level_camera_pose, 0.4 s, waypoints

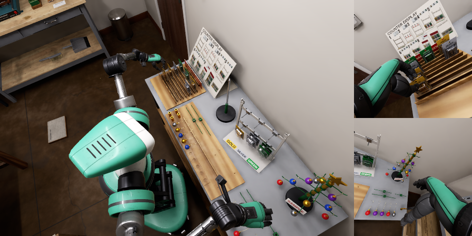R 140 868 101, 0 100 0, 99 0 12, 96, tips 15 -12 123, 21 106 124, 4 106 125, -13 107 122, -28 104 102. L -268 1156 1102, 22 98 -3, -89 18 -42, 17, tips 15 -31 124, 24 -63 126, 6 -62 126, -10 -40 66, -21 -39 60. Base. Camera 1301, -11 86 50, 99 13 0
R535717275500600500599500512096t500500500i500500500m500500500r500500500l500500500 L433789525522598497411518458017t500500500i500500500m500500500r500500500l500500500 B500500500

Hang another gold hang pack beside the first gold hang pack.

L438794524522598497411518458017m500500499
